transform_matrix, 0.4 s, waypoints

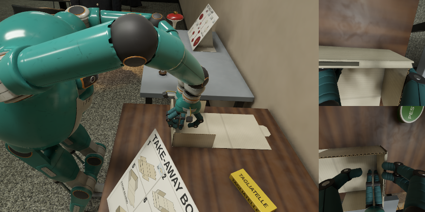R 515 -76 82, -7 8 -99, -100 -2 7, 39, tips 0 -28 129, 12 28 131, -12 28 131. L 505 55 28, -9 13 -99, -5 99 13, 123, tips 0 71 145, 12 -67 147, -12 -71 146. Base. Camera 418 -649 637, 1 78 -63, 100 3 5
right matrix: 0.017 -0.997 -0.072 0.515 -0.996 -0.023 0.083 -0.076 -0.085 0.071 -0.994 0.082; gripper: 0.039; thumb: 0.000 -0.028 0.129; index: 0.012 0.028 0.131; middle: -0.012 0.028 0.131
left matrix: -0.995 -0.053 -0.089 0.505 -0.064 0.990 0.126 0.055 0.081 0.131 -0.988 0.028; gripper: 0.123; thumb: 0.000 0.071 0.145; index: 0.012 -0.067 0.147; middle: -0.012 -0.071 0.146
base: 0.000 0.000 0.000

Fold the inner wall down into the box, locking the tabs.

right matrix: 0.014 -0.997 -0.073 0.515 -0.996 -0.020 0.083 -0.077 -0.084 0.071 -0.994 0.062; thumb: 0.000 -0.029 0.129; middle: -0.012 0.028 0.130
left matrix: -0.993 -0.037 -0.109 0.500 -0.053 0.987 0.149 0.055 0.102 0.154 -0.983 0.020; gripper: 0.122; thumb: 0.000 0.070 0.146; index: 0.012 -0.075 0.144; middle: -0.012 -0.063 0.148
